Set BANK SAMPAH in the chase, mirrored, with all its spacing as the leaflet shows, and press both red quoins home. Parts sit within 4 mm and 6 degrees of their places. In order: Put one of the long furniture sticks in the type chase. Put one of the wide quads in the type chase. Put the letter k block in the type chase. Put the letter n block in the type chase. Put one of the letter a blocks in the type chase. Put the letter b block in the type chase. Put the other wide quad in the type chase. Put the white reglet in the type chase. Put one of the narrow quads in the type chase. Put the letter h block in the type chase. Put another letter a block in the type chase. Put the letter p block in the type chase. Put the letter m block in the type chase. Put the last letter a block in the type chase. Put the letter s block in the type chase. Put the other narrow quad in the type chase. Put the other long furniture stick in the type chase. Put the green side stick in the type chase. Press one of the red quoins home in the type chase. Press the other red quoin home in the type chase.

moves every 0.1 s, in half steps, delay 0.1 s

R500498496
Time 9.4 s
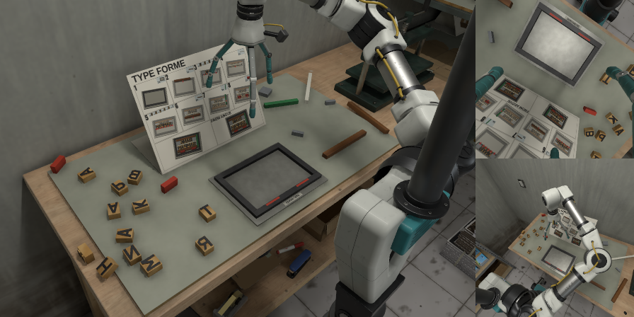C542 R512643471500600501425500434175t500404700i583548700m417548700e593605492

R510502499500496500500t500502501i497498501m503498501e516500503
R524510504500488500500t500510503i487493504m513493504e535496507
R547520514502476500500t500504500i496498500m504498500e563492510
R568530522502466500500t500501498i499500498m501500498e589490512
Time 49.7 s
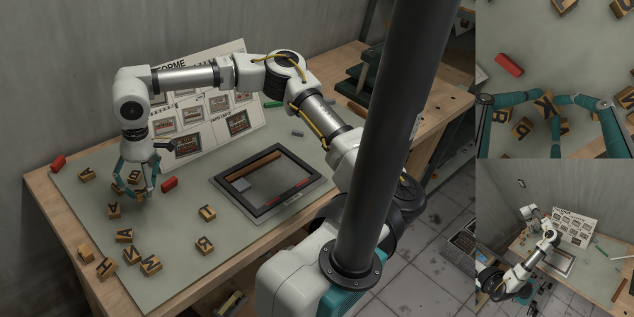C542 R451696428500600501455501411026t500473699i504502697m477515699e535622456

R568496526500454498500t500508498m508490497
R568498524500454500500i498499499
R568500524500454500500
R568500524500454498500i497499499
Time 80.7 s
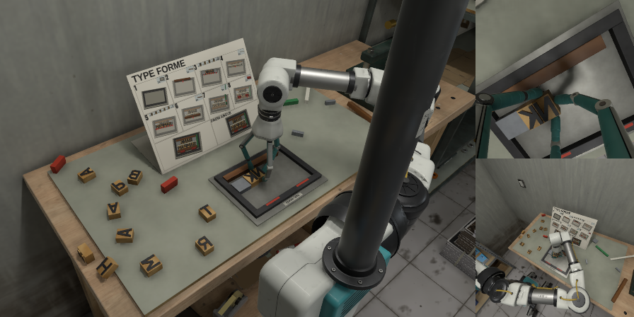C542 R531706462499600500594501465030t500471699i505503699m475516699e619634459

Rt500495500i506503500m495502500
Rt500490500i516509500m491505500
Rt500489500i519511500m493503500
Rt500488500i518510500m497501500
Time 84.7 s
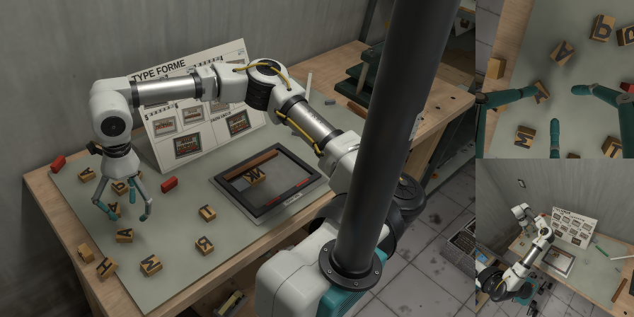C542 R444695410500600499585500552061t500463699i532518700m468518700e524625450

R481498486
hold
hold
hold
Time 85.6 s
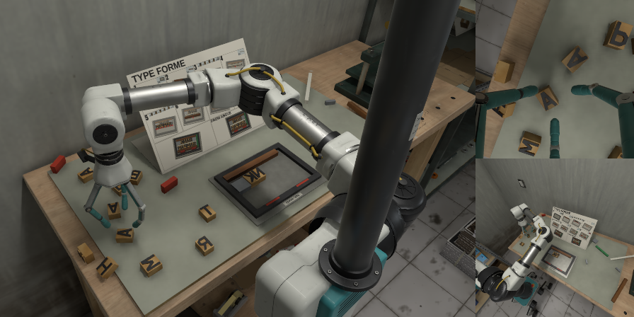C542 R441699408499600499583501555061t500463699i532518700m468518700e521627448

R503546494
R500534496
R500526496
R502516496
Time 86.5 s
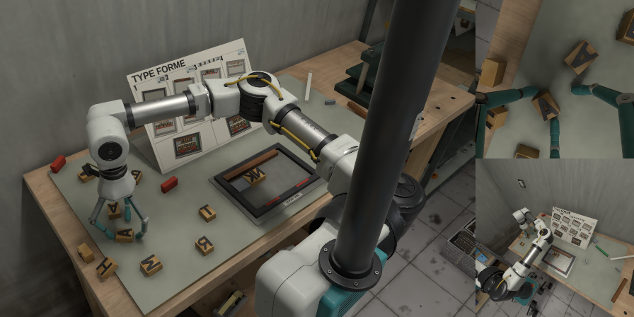C542 R442708407499600499583501555061t500463699i532518700m468518700e520632449

hold
Rt500505500i495497500m504497500
Rt500505500i495497500m505498500
Ri495497500m505498500
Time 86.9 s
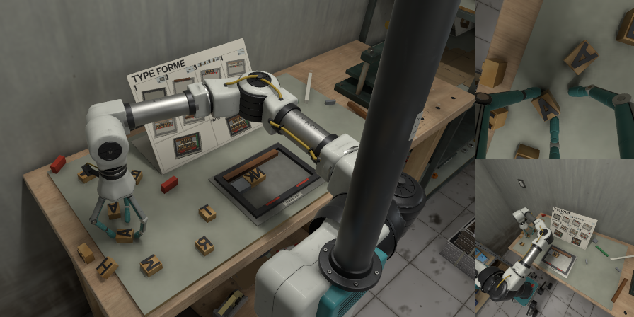C542 R442708407499600499583501555049t500469699i526515700m473515700e520632449

Rt500504500i495497500m505498500
Rt500499500i495497500m500499500
Ri495497500
Ri495497500
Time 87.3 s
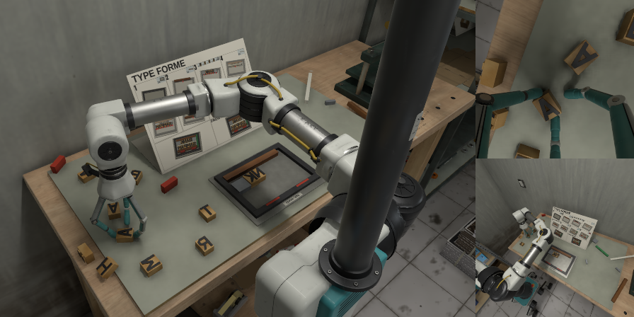C542 R442708407499600499583501555041t500471700i519511700m475515700e520632448

Ri495497500
Ri495497500
Ri495497500
Ri495497500
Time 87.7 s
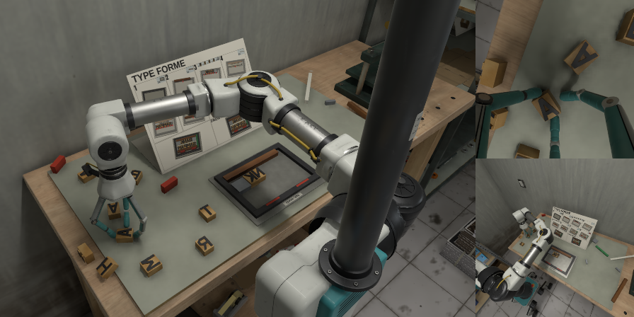C542 R442708407499600499583501555037t500470699i513507700m475515700e520632448

Ri495497500
Ri495497500
Ri495497500
Ri495497500
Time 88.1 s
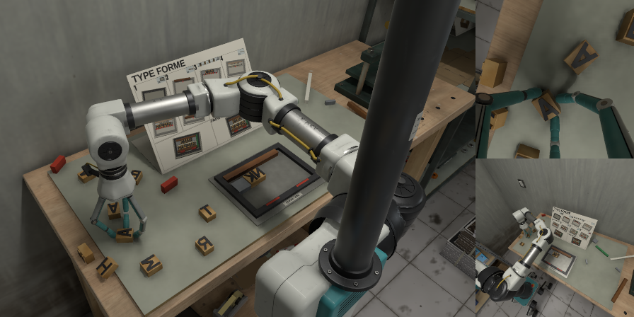C542 R442708407499600499583501555032t500470699i506504700m475515700e520632448

Rt500504499i496498498m506497498
Rt500505499i496498497m508496498
Rt500505499
Rt500505499i496498498m505495499
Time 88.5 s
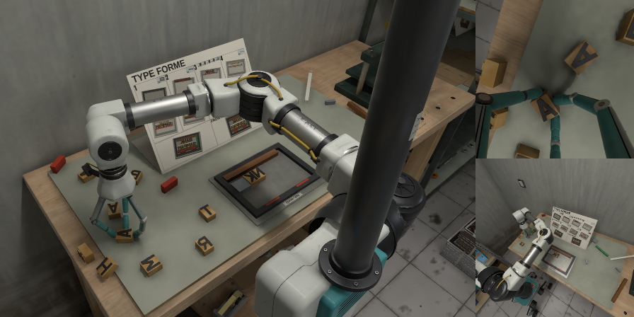C542 R442708407499600499583501555027t500471699i503502698m477515699e520632448

hold
Rt500505499m505494499
hold
Rt500506499
Rm506494498
Ri496497499
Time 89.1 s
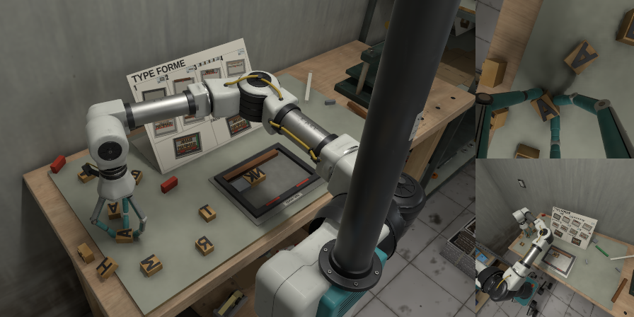C542 R442708407499600499583501555027t500472699i503502698m477514700e520632448

R500496498500502500500m506493498
R500492498
R500488498t500506499m507493498
R500486498502502498500
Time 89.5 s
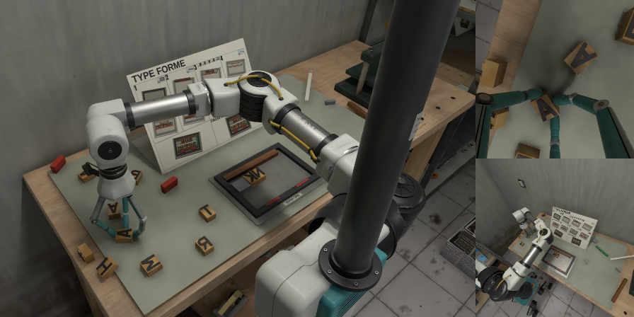C542 R442708407499600499584501555026t500471699i502501699m477514699e521632449

R500486496t500507499
R500482496i496498498
R500470496500500500500
R504454500t500507498i495497498
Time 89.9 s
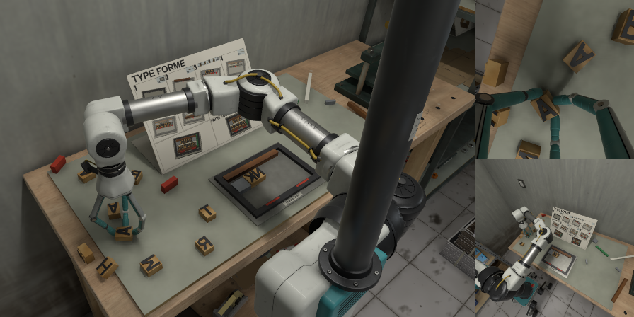C542 R442705407500600500584500554026t500472699i502501699m477514699e520631448

R521444512500506500500
R544442524500512500500
R570458541500520500500i496497498m508492497
R589478553500524500500
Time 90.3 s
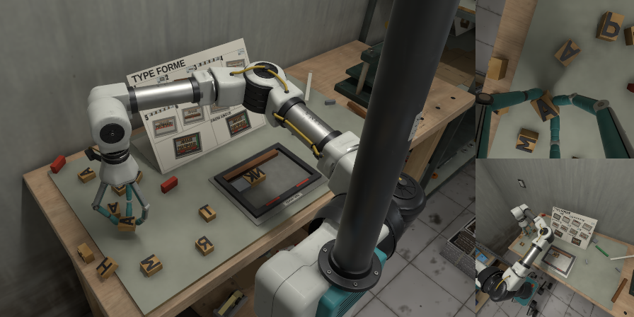C542 R446697410500600500586500551026t500472699i502501699m476514700e523627450

R599492560500528500500
R601498560500528498500e604496550
R601498558500528498500
R601500558500528498500
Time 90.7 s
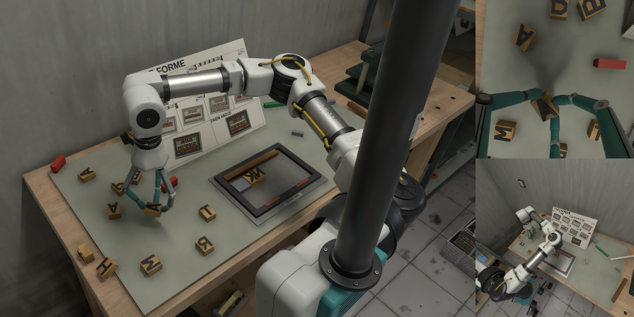C542 R462695420499600500593501537026t500472699i502501698m477514699e539626459

R601500558500528498500
R599500560500528498500
R599498560500528498500
R599498560500528498500
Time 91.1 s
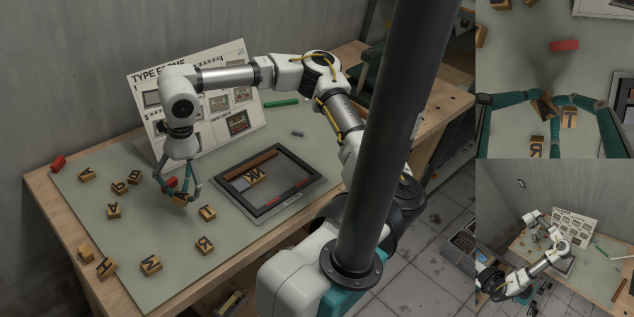C542 R479696430499600500598501521026t500472699i502501698m477514699e558626465

R601500560500528498500
R603500560500528498500e622506505
R603500558500528500500
R601500558500528500500
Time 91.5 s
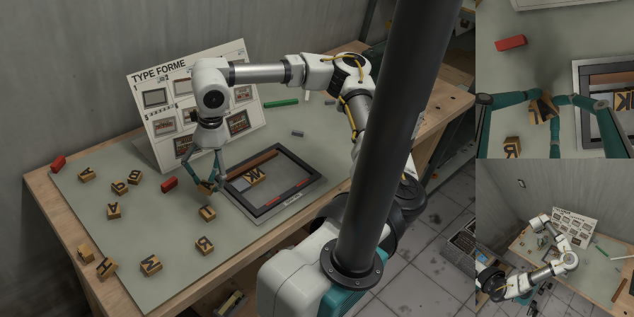C542 R496696440499600500600501505026t500472699i502501698m477514699e577627467

R599500558500528500500
R599500560500528498500
R599500560500528498500
R597498559500528498500
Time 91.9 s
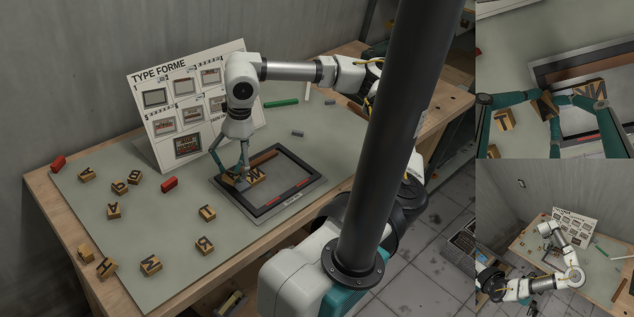C542 R512696451499600499599501489026t500472699i502501698m477514699e597629466

R599498560500528498500
R597498557500528498500
R589500553500526498500
R574504543500522500500
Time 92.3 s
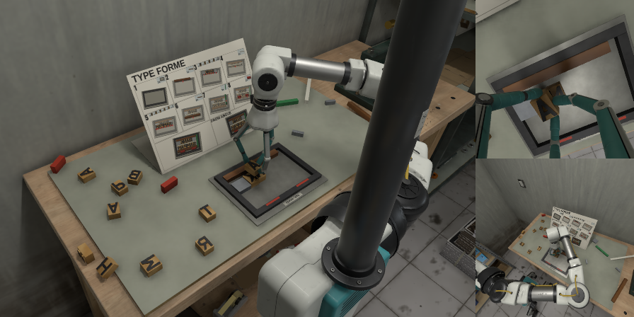C542 R529696461499600499596501473026t500472699i502501698m477514699e615631461

R552512529502514500500
R531518517502508498500
R516516505
hold
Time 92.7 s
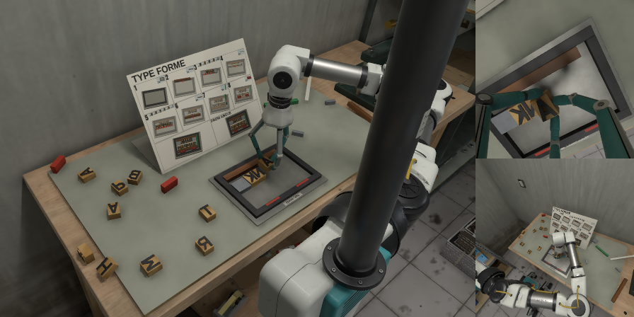C542 R537699466499600500594501465026t500472699i502501698m477514699e624633456

hold
hold
hold
R500500498500502502500
R502506498i497498499m507491498
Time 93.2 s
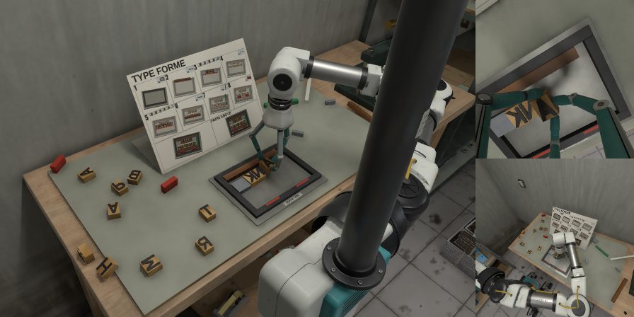C542 R538700466500600500594500465026t500472699i502501698m477514699e625634456

R502512498
R502518498
R500522498
R500522498
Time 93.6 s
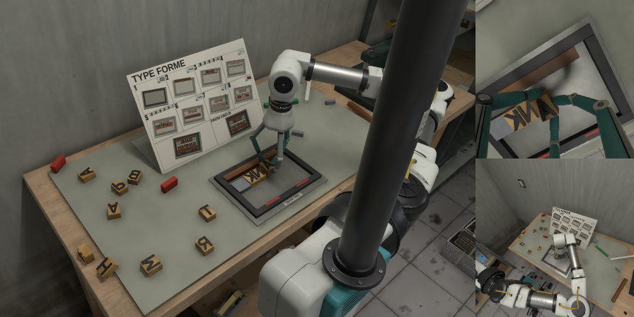C542 R538702467499600500593501464026t500472699i502501699m476513700e626634456

R498518496
R497514494
R495508491
R495502491
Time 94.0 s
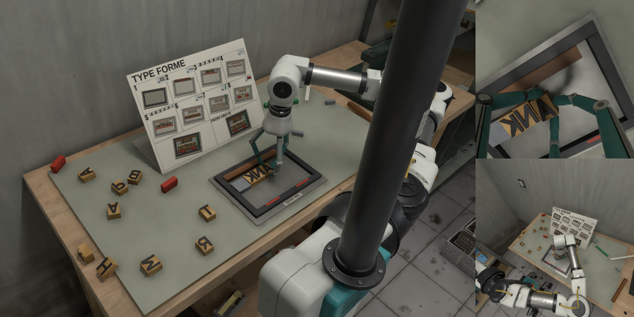C542 R538706466499600500593501464026t500472699i502501699m476513700e626635456

Rt500508498m509492497
R496498496
hold
hold
hold
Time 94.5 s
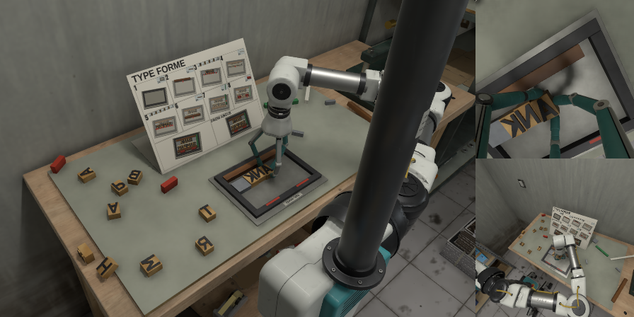C542 R537706466499600500593501464026t500472699i503501699m477514699e625635456

Rt500505499m505493498
Rt500502500i499499500m502498500
Rt500499500i501500500m499500500
Rt500499500i501501500m499500500
Rt500498500i502501500m498500500
Rt500498500i502501500m498501500
Rt500494500i506503500m495502500
Rt500491500i514508500m492504500
Ri518510500m495502500
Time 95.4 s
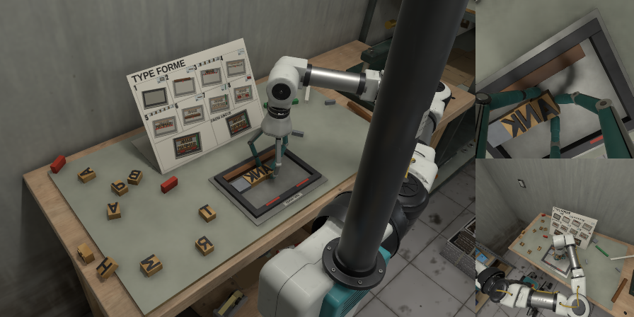C542 R537706466499600500593501464035t500467699i507504699m473516700e625635456

Rt500493501i518511500m499500500
Rt500493501m502499500
Rt500493501m502499500
Rt500492501
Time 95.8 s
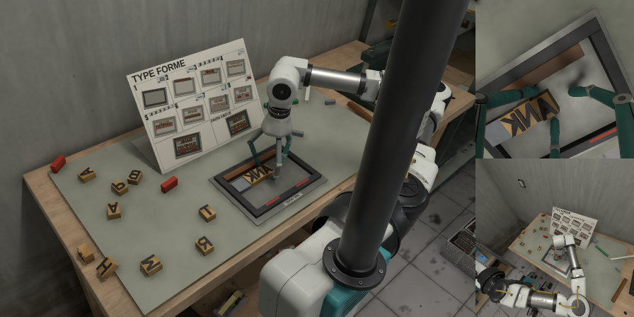C542 R537706466499600500593501464057t500464699i528516699m469518700e625635456

Rt500491501
hold
Rt500490501
Rt500489502
hold
Rt500489501
R496488500t500488501
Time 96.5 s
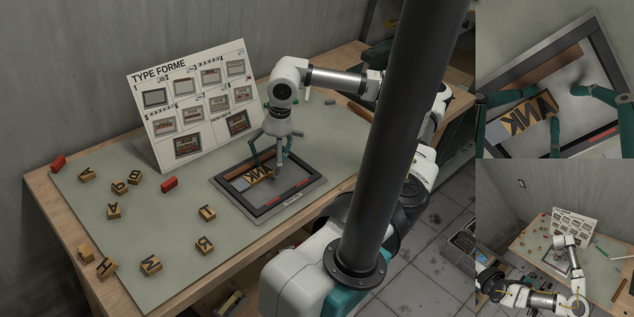C542 R538706465499600500593501464058t500463700i530517699m470517700e625635456

R496472502e502488498
R484452497t500488501
R465440489502494500500
R440446472500488500500t500507499i501500500
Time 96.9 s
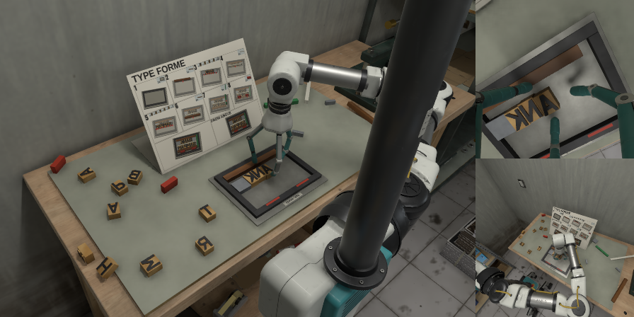C542 R536701465499600500593501464066t500451701i530517699m470517700e625634456

R419462462500480500500t500511499e427480533
R404480455500478500500t500511499
R398490452500476500500t500502499i495497499m505497499
R396492450500476500500t500502500i501501500m499500500
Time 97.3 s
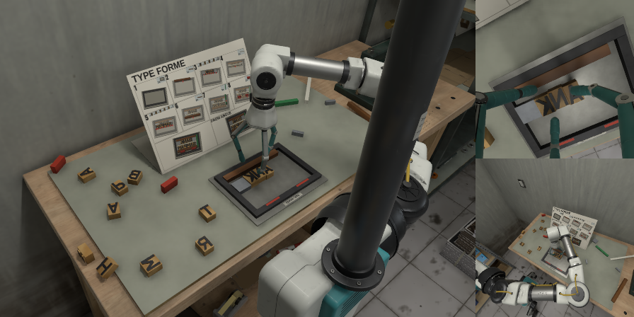C542 R523696460499600500597501474058t500463699i530517699m470517700e613631461

R396494448500474500500
R396496448500474500500
R396496450500474500500
R398494450500476502500m499501500e397488508
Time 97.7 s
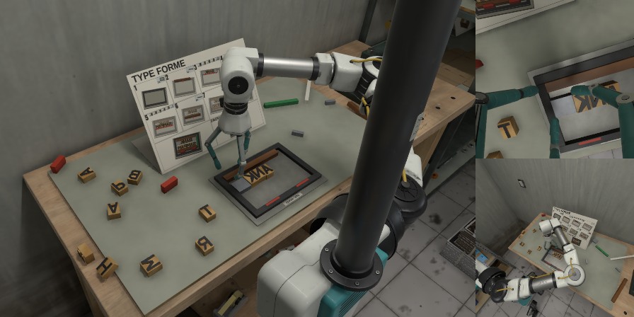C542 R506695452500600499599500489059t500464699i531518699m470517700e595628466

R398494450500476502500
R398494450500476502500
R396496450502474502500
R396496454502474502500t500499500i501501500m499501500
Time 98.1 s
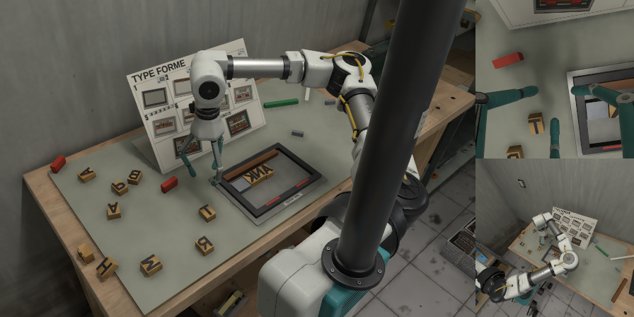C542 R489695444500600499600500503059t500464699i531518699m469518700e577626467

R395496458500472502500
R396496470500468500500m499500500
R397496486500464500500
R401496503502460502500
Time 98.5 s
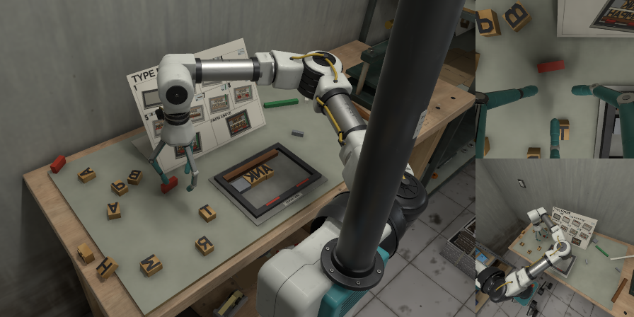C542 R472694439500600499598500520061t500463699i532519699m468518700e558626465

R410498518502458502500
R421500529502456502500
R430500540500456502500
R436500544500456502500
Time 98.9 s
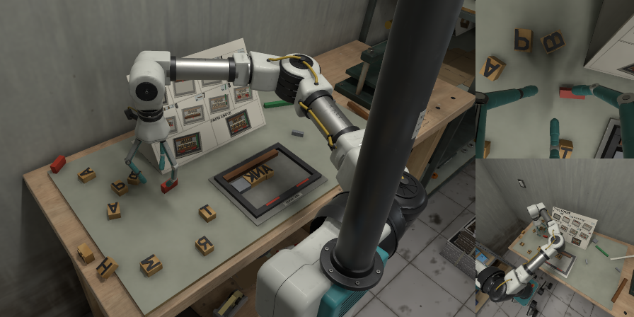C542 R457694442500600499590500543061t500463699i532519699m468518700e544626461

R439500549500456502500
R444500545502458502500
R450500540502462502500
R459500532502470502500
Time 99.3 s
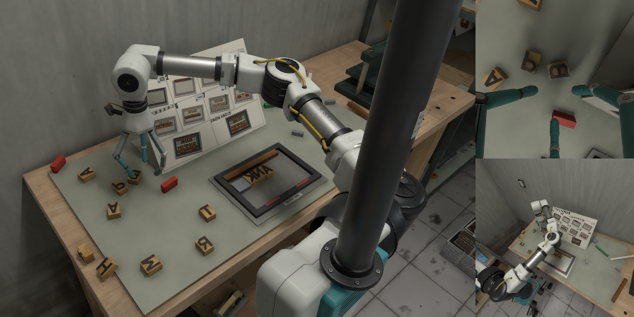C542 R447695451500600498577501564061t500463699i532519699m468518700e536628457

R470500525502476500500
R478500516502484500500
hold
hold
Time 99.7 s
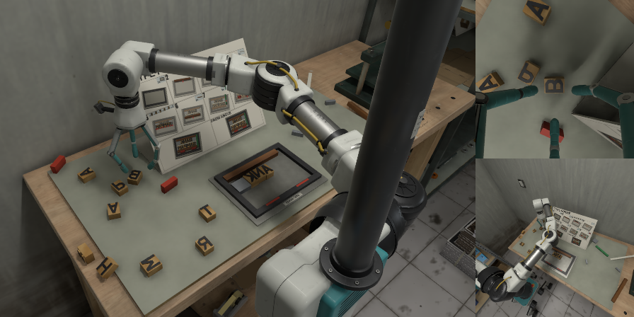C542 R442695455500600499568501574061t500463699i532519699m468518700e530628455

hold
hold
R502508496
R505518494
R507536493
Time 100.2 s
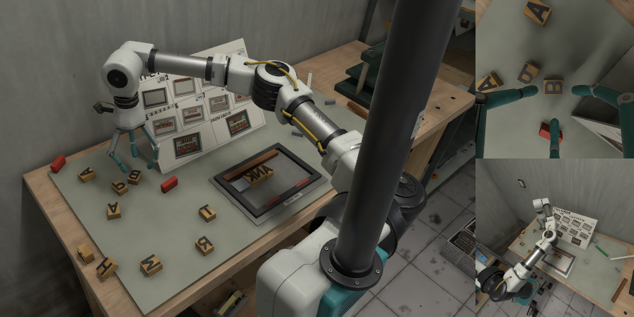C542 R442696455500600499567501574061t500463699i532519699m468518700e530628454

R509548491
R507552491
R505546492
R500534496
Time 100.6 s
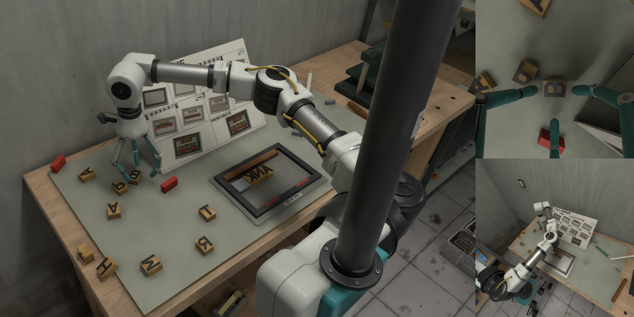C542 R443704455500600499567501574061t500463699i532519699m468518700e531632455

R500526496
R500514498
hold
hold
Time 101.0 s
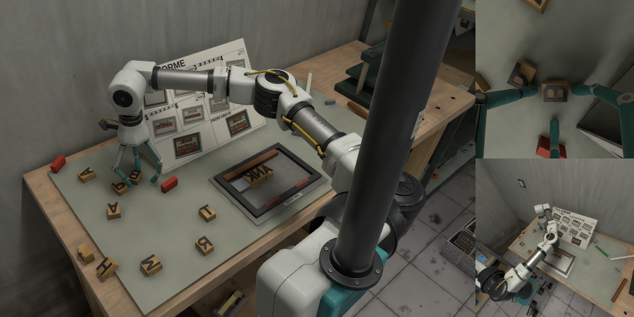C542 R443708455500600499567501574061t500463699i532519699m468518700e532635456

hold
Rt500503500i498498500m503499500
Rt500505500i496497500m505498500
Rt500505500m505498500
Rt500505500i496498500m504497500
Rt500505500i496498500m504497500
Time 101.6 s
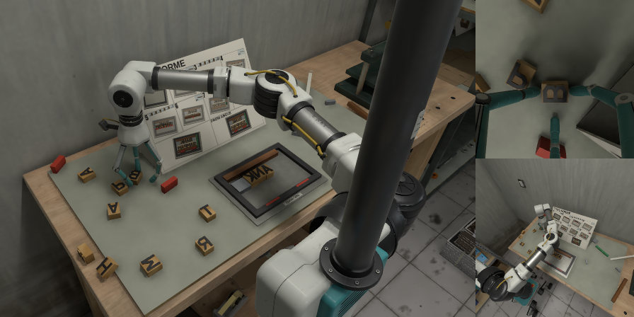C542 R443708455500600499567501574052t500468699i528516699m472517700e532635456

Rt500505500i496498500m504497500
Rt500501500i496498500m505497500
Rt500499500i501500500m505498500
Rm505498500
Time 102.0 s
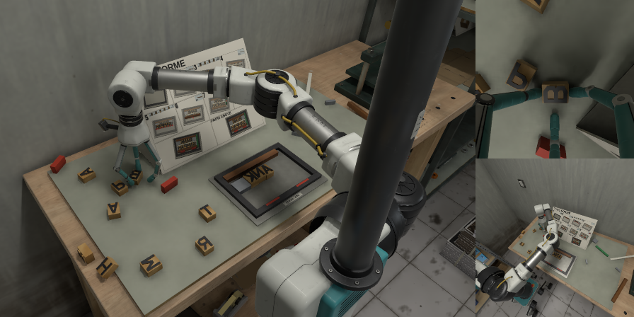C542 R443708455500600499567501574043t500472700i525516700m477513700e532635456

Rm505497500
Rm504497500
Rm504497500
Rm504497500
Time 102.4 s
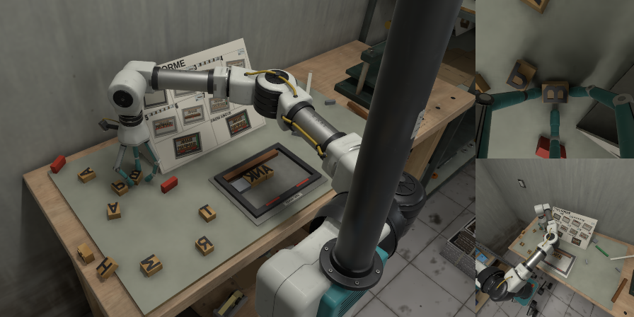C542 R443708455500600499567501574040t500471700i527516700m484509700e532635456

Rm505497500
Rm505498500
Rm505498500
Rm505497500
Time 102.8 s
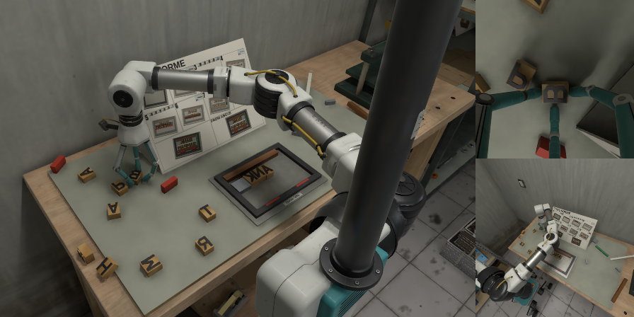C542 R443708455500600499567501574036t500471700i527516700m490506700e532635456

Rm504497500
Rm504497500
Rt500503499i496498499m503498499
Rt500508498i491494498m507496496
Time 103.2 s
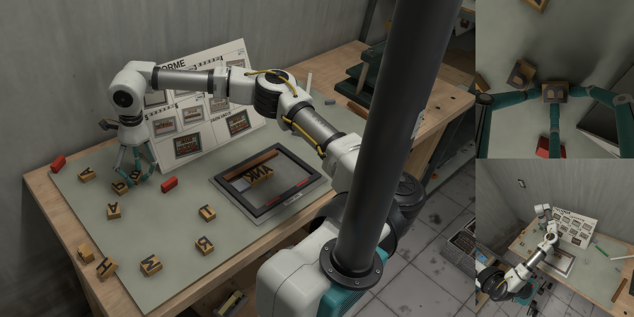C542 R443708455500600499567501574031t500471700i527516700m495503700e532635456

Ri492495498m506497497
Rt500505500i495496499m503498499
Rt500504499
Ri495495499
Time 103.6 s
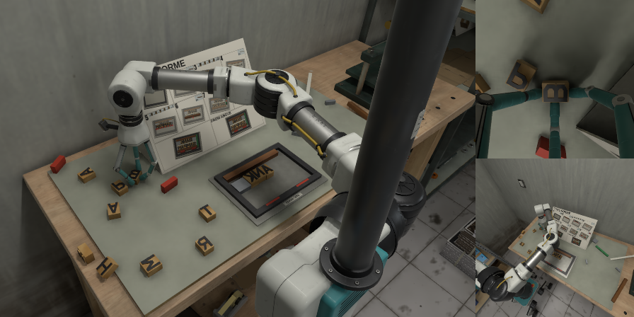C542 R443708455500600499567501574027t500473699i525515699m498502698e532635456

Rt500505499
Ri494494498m503498498
R500496496
R500492498
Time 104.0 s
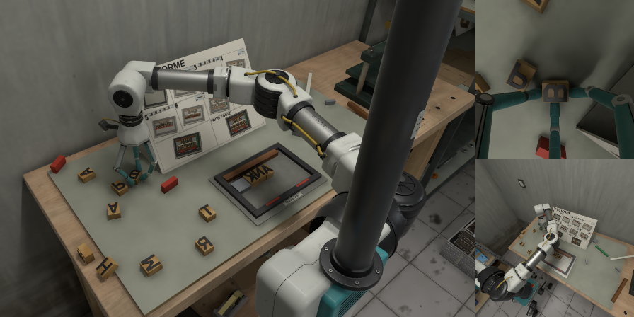C542 R443708455500600499567501574027t500473699i525515699m498501699e532635456

R500488498
R500486498502500500500t500506499i494494498
R500486498
R500486496m504498499
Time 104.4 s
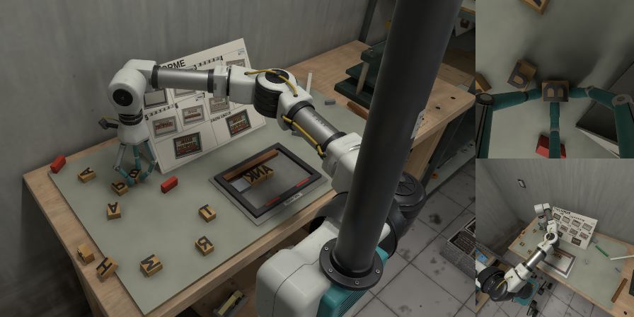C542 R443707455500600499567501574026t500473699i524515699m498501698e532634456

R500478496
R500464496t500506498i493493498
R509448489500494500500
R524438476500486500500
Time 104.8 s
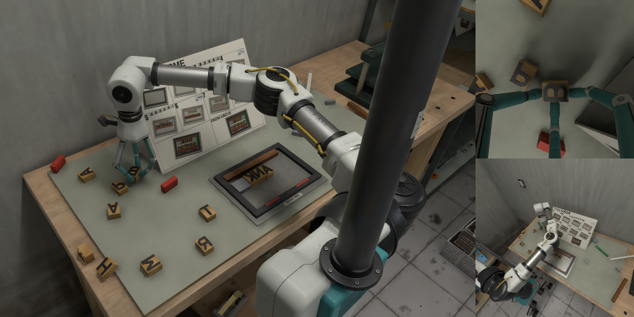C542 R443704455500600500567500574026t500473699i525515699m498501698e532632456

R542442458500476500500m504497498e537468517
R560460443500466500500
R572482434500460498500
R581494433498458498500
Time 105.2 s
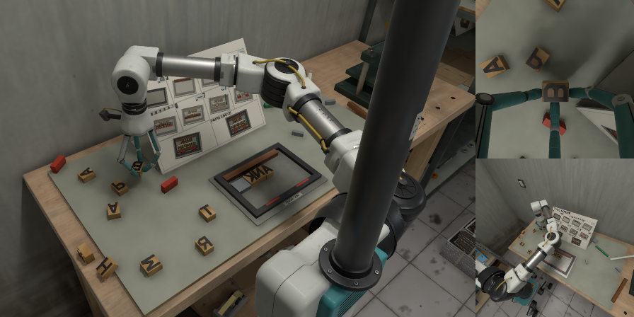C542 R449695450499600500558500581026t500473699i525515699m498501698e537627458

R588496440498456498500
R597498453498458500500
R603498474500462500500
R607500496500468498500
